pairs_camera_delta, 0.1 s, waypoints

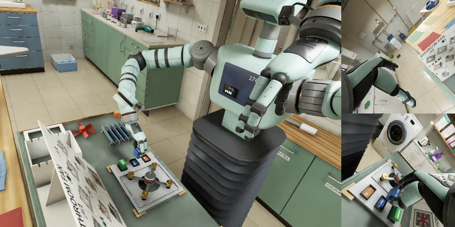R -123 142 848, -13 86 50, 59 47 -66, 24, tips 12 21 104, 17 58 105, 4 58 105. L 130 6 309, -14 85 50, 75 -24 62, 81, tips 13 10 103, 18 -89 104, 3 -90 105. Base. Camera 1512, 14 -85 -51

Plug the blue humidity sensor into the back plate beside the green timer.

R: position x=-11 y=+6 z=+12 rotation rx=+0.7 ry=-0.6 rz=+0.1 grip=-15 thumb thumb_x=+2 thumb_y=+22 thumb_z=-8 index index_x=+0 index_y=-16 index_z=-5 middle middle_x=+0 middle_y=-7 middle_z=-3 | L: position x=+0 y=+1 z=-1 rotation rx=+0.2 ry=+0.1 rz=-0.1 | base forward=+0 left=+0 turn_left=+0.0
